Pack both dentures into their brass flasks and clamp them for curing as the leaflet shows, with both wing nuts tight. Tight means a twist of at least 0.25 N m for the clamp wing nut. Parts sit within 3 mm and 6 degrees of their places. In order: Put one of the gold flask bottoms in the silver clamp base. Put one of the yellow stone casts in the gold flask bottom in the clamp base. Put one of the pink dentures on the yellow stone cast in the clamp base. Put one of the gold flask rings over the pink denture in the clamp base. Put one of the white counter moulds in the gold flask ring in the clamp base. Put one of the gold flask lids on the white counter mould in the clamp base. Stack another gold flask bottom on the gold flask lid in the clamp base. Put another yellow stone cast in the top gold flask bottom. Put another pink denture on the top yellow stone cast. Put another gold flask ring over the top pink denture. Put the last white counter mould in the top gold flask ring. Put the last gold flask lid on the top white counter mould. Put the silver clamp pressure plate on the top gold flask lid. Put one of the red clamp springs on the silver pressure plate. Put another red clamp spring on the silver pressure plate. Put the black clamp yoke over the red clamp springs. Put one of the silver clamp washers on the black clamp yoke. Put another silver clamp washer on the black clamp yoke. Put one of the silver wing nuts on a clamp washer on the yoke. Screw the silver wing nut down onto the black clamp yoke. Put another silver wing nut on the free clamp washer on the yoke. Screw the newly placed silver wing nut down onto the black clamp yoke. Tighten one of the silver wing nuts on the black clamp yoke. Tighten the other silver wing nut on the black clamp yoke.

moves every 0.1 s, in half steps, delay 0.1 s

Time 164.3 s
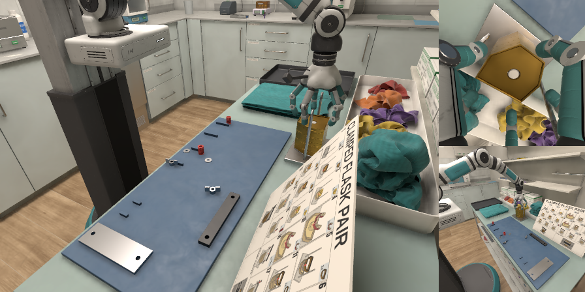C533 R570585426502600498573500569103t500440646i557481646m535548647r465548646l443482646e484474457

R496486501
hold
R498498498
hold
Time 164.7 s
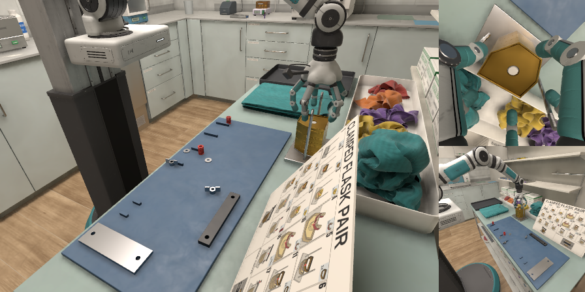C533 R570583427502600498573500569103t500440646i557481646m535548647r465548646l443482646e484472457

hold
Rt500496501i508498501m503503501r497503501l493497501
Rt500487503i524493499m509511502r492511502l476492499
Rt500477502i541487493m513518502r487518502l459487493
Rt500478500i540487489m513518500r487518500l455485485
